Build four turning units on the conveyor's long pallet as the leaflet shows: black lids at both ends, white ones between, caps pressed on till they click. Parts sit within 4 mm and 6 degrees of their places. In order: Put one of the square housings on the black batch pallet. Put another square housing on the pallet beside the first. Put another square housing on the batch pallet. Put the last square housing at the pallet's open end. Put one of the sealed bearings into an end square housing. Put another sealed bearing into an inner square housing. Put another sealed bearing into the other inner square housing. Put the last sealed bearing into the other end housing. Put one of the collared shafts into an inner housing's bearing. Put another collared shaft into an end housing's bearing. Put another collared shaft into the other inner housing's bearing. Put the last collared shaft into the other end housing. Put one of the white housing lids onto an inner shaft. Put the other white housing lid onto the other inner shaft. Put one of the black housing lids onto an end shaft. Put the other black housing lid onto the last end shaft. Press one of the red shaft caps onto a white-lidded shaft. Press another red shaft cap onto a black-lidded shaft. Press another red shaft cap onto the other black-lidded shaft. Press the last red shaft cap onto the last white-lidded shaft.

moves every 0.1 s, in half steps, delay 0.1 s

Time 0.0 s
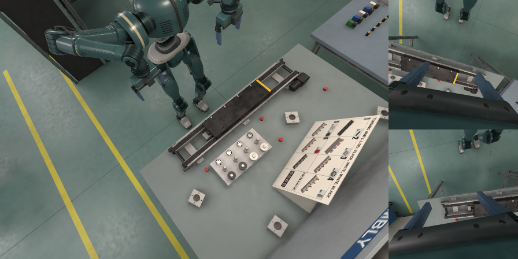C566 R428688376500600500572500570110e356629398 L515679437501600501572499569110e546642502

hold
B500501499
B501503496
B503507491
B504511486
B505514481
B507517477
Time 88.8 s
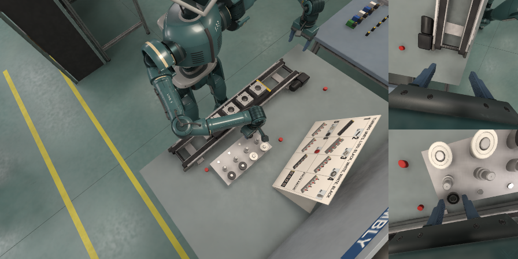C566 R538748343500600500423500436042e463689331 L605721453499600500437499577080e581674524

R502516500
R502508500
hold
hold
R500500500500500500477
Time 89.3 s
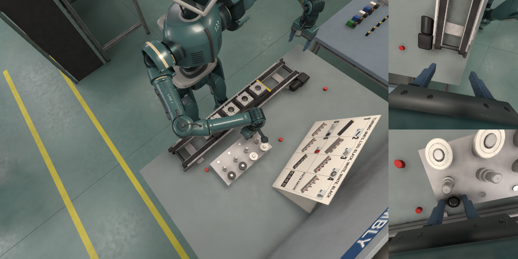C566 R538750343500600500423500436042e464689331 L605721453499600500437499577080e581674524

hold
hold
hold
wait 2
R500480500
R500456498
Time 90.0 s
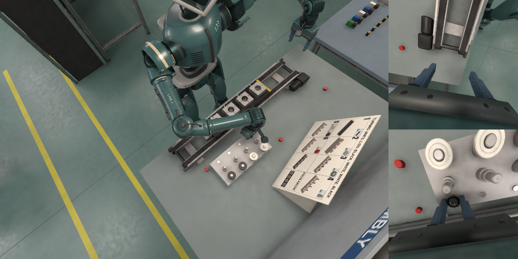C566 R538750343500600500423500436031e464689331 L605721453499600500437499577080e581674524

R500428498
R499414506
R504432537498500498500
R510464570494500497500
R519484593493500495500
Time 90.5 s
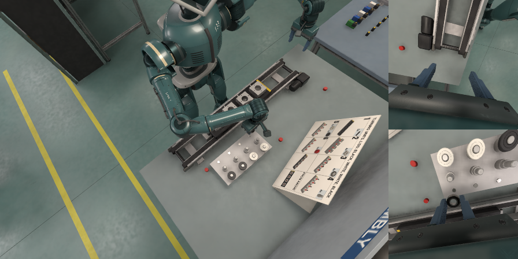C566 R539733348502600499423500436031e466682330 L605721453499600500437499577080e581674524

R525492604493500495500
R527494604495500495500
R526496600495500493500
R528502602495500493500
R530508602493500493500
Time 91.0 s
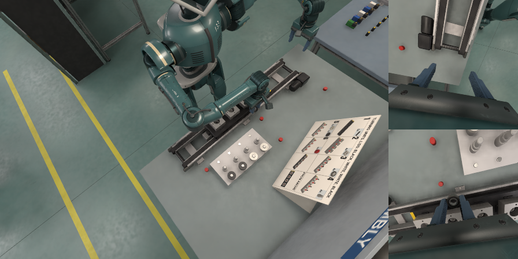C566 R545731375507599492423500436031e480681339 L605721453499600501437499577080e581674524

R526508600493500495500
R523508593495500495500
R518510583497500496500
R516512566
R510512546
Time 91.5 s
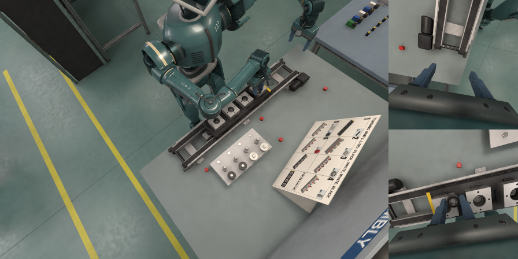C566 R552733399511599487423500436031e494682353 L605721453499600500437499577080e581674524

R507512527
R502508514
R501502504
hold
hold
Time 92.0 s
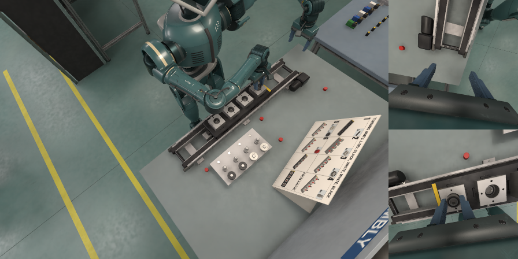C566 R553735405511599487423500436031e496683355 L605721453499600500437499577080e581674524

R500500500498500500500
hold
hold
R500502498
R500506496
R500510496
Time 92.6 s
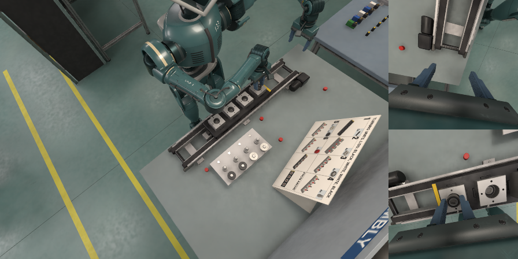C566 R553736404511598486423500436031e496683355 L605721453499600500437499577080e581674524

R500508500
R498504502504500502500
R497502506507500505500
R498502504513500510500
R500500500515500512500
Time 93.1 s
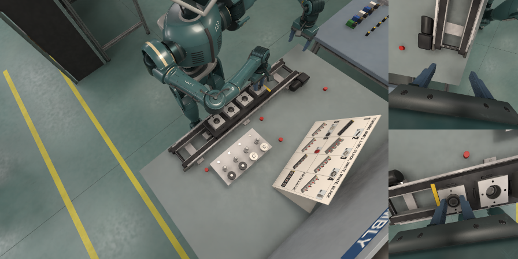C566 R553737405508599490423500436031e496685355 L605721453499600500437499577080e581674524

R502500498515500512500
R502500500511500509500
R500500500507500505500
hold
hold
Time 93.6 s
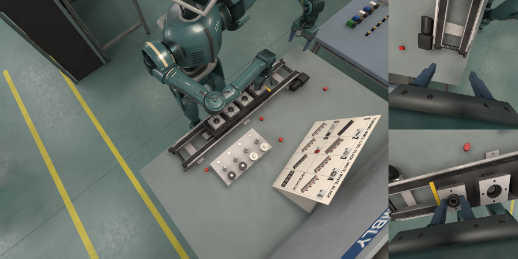C566 R553737405500600500423500436031e495687355 L605721453499600500437499577080e581674524

hold
R500500500498500500514
R500500500500500500511
R500500500500500500500
hold
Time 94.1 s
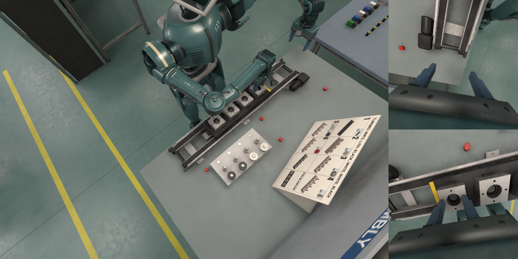C566 R553737405500600500423500436042e495687355 L605721453499600500437499577080e581674524

hold
hold
R499488488
R497480471
R493484441
R492492414
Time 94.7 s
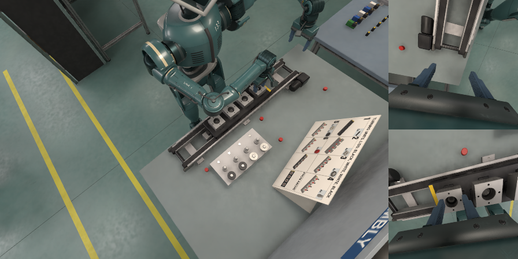C566 R552735398500600500423500436042e493685351 L605721453499600500437499577080e581674524

R492498398
R493502394
R491504394
R487504390
R485502391
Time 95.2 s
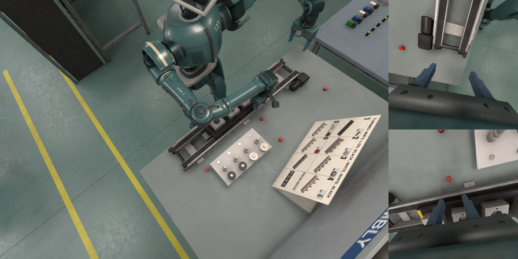C566 R550735370500600500423500436042e480684339 L605721453499600500437499577080e581674524

R487500394
R491500394
R493502396
R493502410
R491500426
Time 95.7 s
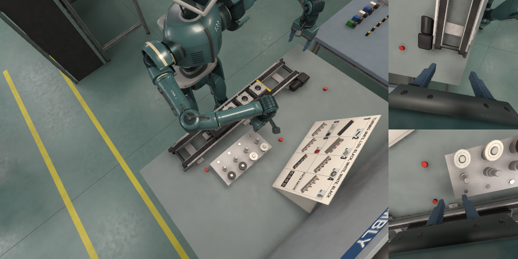C566 R547735343500600500423500436042e472682333 L605721453499600500437499577080e581674524

R492500449
R496500467
R500500484
hold
hold
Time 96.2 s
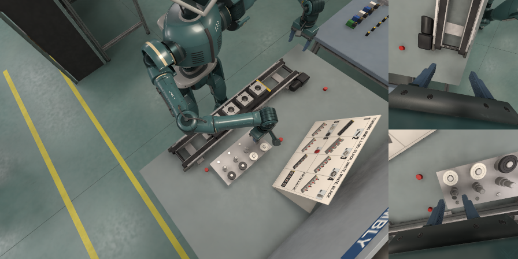C566 R546735335500600500423500436042e470682333 L605721453499600500437499577080e581674524

R500500500
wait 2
R496516498500500500482
R493530495
R492534497
R496526500
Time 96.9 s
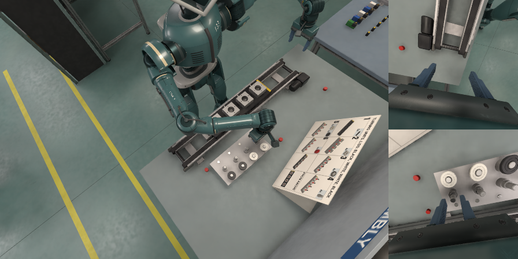C566 R545740334500600500423500436024e469684332 L605721453499600500437499577080e581674524

R498516502
hold
hold
hold
R502500500500500500476
hold
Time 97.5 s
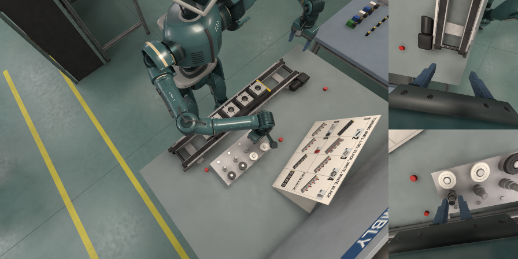C566 R545742334500600500423500436020e469685332 L605721453499600500437499577080e581674524

R500500500
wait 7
R498500498
hold
hold
R498480498
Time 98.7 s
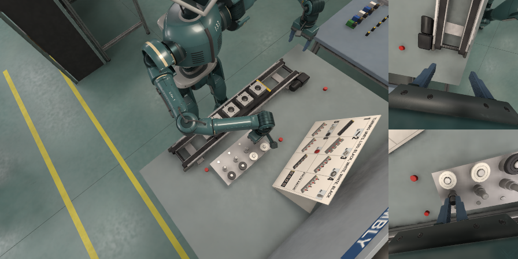C566 R545742334501600500423501436013e469685332 L605721453499600500437499577080e581674524

R498458500
R496436516496500500500
R493428539496500498500
R490448567493500495500
R485478589491500493500
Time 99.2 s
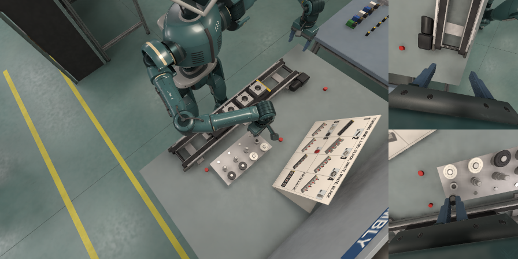C566 R543728342503600497423500436013e467679331 L605721453499600500437499577080e581674524

R482492599489500491500
R482496599491500491500
R482500600491500493500
R479502604491500493500
R477502604489500491500
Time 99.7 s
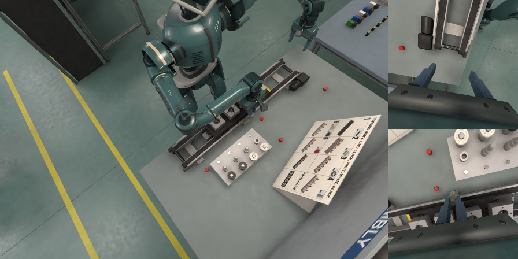C566 R538727369511598486423500436013e471679332 L605721453499600500437499577080e581674524

R476500600489500491500
R481502586491500493500
R485506569495500495500
R488512545496500498500
R493514523498500498500
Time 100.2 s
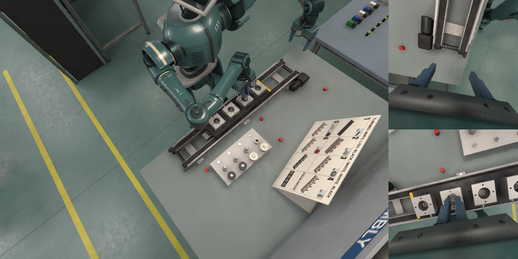C566 R534728389517596479423500436013e480680339 L605721453499600500437499577080e581674524

R497510510
hold
hold
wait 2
R500518500
R502534500498500500500
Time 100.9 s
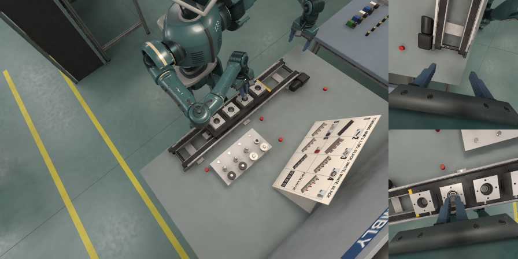C566 R533730391518596479423500436013e481682339 L605721453499600500437499577080e581674524

R502532502
R502518502
R500508504502500500500
R497504506504500502500
R500504502511500509500
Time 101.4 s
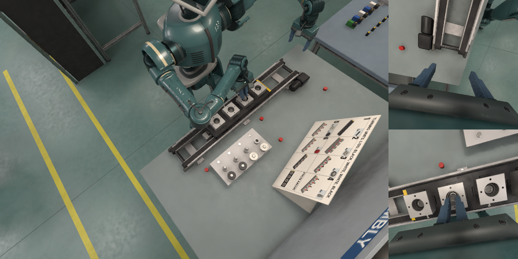C566 R533736391517596479423500436013e481684340 L605721453499600500437499577080e581674524

R502504496520500517500
R505504493526500519500
R505504493526500519500
R505504495518500514500
R502506496509500507500
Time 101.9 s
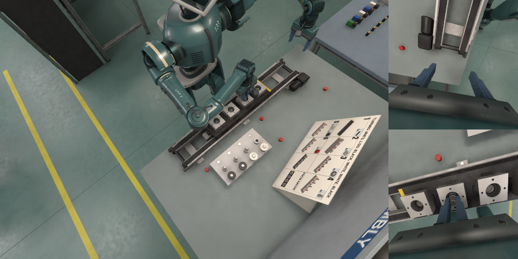C566 R534737390503600498423500436013e478687339 L605721453499600500437499577080e581674524

hold
hold
hold
R500502500500500502514
R500502500500500502511
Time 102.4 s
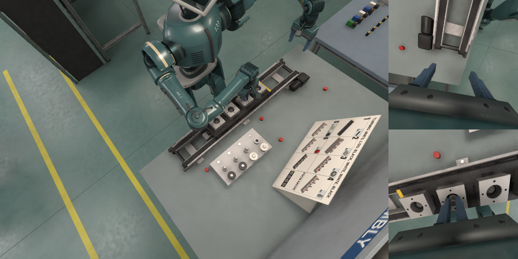C566 R534738390500600500423500436018e478688339 L605721453499600500437499577080e581674524

hold
hold
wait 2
R500476500
R497454496
R490450467
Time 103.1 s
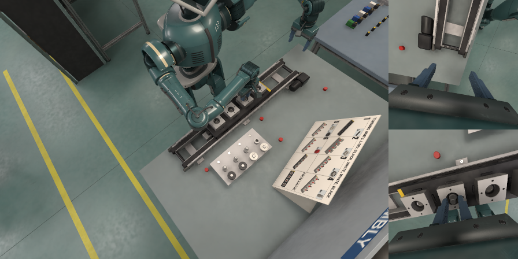C566 R534733390500600500423500436024e479685338 L605721453499600500437499577080e581674524

R484462432
R482478403
R479492393
R479498389
R477500388
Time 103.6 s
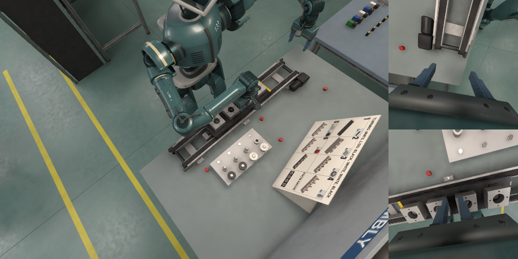C566 R529727365500600500423500436024e463682329 L605721453499600500437499577080e581674524

R475500388
R475500390
R478498386
R482498387
R482500387
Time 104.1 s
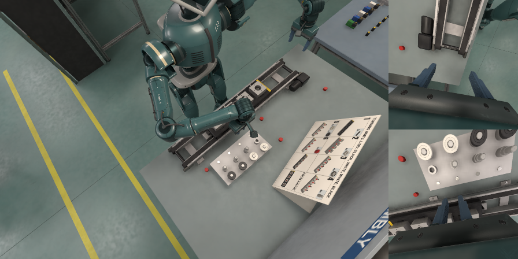C566 R523727335500600500423500436024e448680325 L605721453499600500437499577080e581674524

R479508395
R481522409
R484534430
R490534452
R495526473
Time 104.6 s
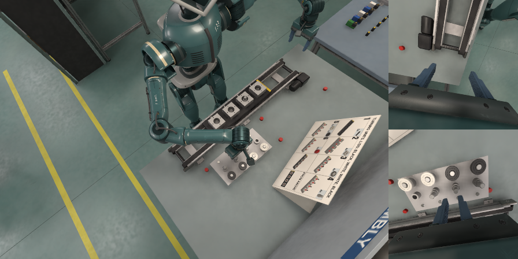C566 R518733313500600500423500436024e444681324 L605721453499600500437499577080e581674524

R497514488
hold
hold
hold
hold
R502516502
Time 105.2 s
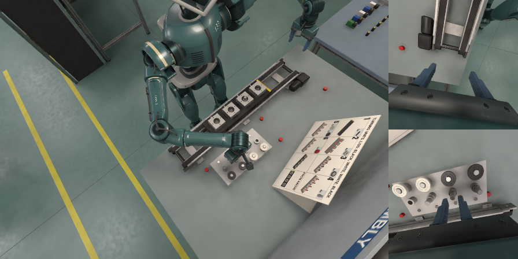C566 R518735312500600500423500436024e444682324 L605721453499600500437499577080e581674524

R501530504
R501534504
R500528500
R500518500
hold
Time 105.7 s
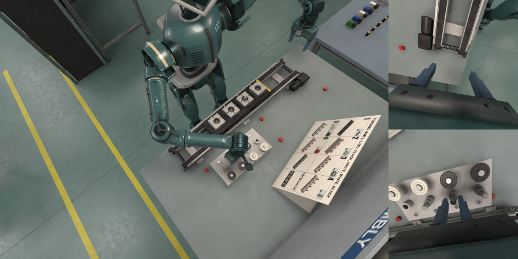C566 R518742312500600500423500436024e444685325 L605721453499600500437499577080e581674524

hold
hold
R500500500500500500476
hold
hold
hold
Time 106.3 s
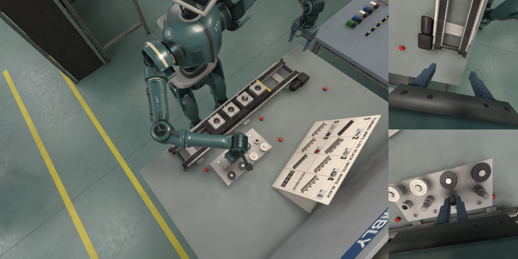C566 R518742312500600500423500436013e444685325 L605721453499600500437499577080e581674524

hold
hold
R498482498
R498460500
R495438511498500498500
R488432529496500498500
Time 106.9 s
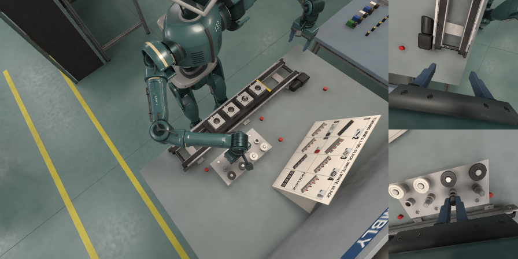C566 R518735313501600499423500436013e443682324 L605721453499600500437499577080e581674524

R475448553493500495500
R465476574491500493500
R457492585491500491500
R457498587491500491500e450494500
R459500588489500491500e462494501
